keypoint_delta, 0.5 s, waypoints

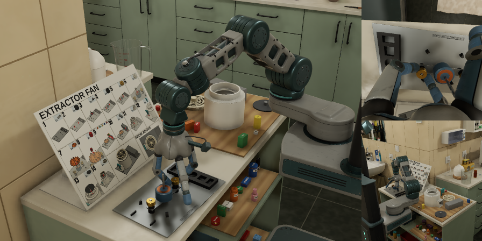R -27 748 1036, 0 100 0, -96 0 -28, 21, tips 0 -20 158, 122 0 139, 0 20 159, -124 0 138. Base. Camera 797, -1 47 88, 100 1 0

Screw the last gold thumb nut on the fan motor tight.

R501500500486500483514500518t500500499i503500497m500492497r499500499 B500500500
